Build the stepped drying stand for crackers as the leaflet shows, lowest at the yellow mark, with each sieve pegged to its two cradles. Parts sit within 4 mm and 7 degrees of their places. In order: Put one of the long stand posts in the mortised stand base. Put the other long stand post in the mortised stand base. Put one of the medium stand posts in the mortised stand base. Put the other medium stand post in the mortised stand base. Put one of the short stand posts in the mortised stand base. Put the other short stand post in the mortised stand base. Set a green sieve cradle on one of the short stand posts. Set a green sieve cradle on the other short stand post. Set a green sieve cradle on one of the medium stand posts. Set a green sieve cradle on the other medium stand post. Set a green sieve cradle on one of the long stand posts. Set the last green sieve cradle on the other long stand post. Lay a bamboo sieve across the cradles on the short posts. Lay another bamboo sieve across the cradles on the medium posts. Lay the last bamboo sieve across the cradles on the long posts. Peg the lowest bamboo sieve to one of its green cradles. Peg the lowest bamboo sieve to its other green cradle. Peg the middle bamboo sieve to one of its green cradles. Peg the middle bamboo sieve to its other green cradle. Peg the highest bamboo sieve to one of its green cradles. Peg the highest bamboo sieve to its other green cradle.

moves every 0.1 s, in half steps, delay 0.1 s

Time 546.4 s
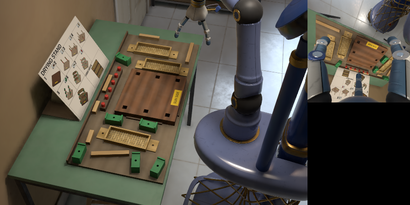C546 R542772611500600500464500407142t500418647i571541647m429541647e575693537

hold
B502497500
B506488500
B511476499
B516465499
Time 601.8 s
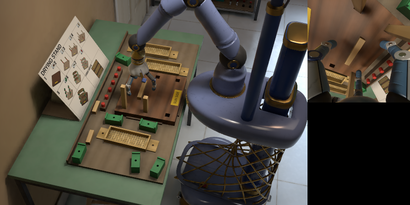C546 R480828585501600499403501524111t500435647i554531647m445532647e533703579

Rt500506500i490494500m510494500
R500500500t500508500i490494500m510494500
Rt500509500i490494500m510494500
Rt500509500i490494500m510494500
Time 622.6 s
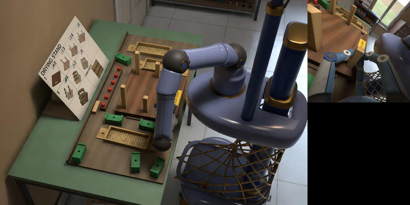C546 R514831554515529595599502484013t500479646i506510642m493509642e516740529

R497500492485500503500
R499500496485500503500
R499502496485500503500
R499504496485500503500t500516492i493491494m506491494
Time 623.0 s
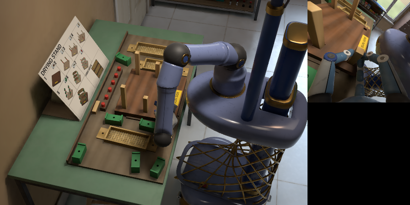C546 R514832552514539591599502484013t500479646i506509642m493509642e517735532

R498504497483500504500
R499504498483500504500
R500504500485500503500
R500504500485500503500i494491495
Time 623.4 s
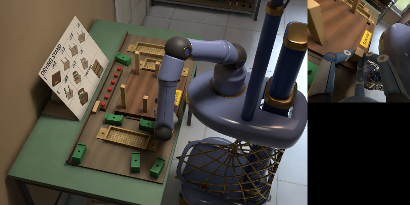C546 R513833551512550586599504484012t500480646i505509641m493509642e518730535

R498506501485500503500
R500506500485500503500
R500504500488500504500i494490495
hold
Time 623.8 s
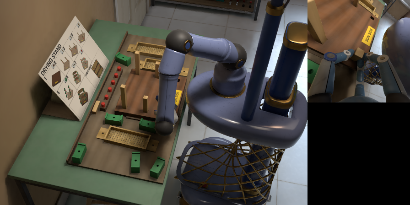C546 R513835551511559580598504483013t500479646i505510641m493509642e519726539

hold
hold
R499500498496500501500
R499500498490500503500
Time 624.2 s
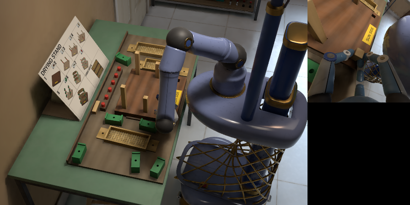C546 R514835551511561578598505483013t500479646i505510641m493510642e520725540

R500502500484500502500
R500502500484500502500
R500500500488500501500
hold
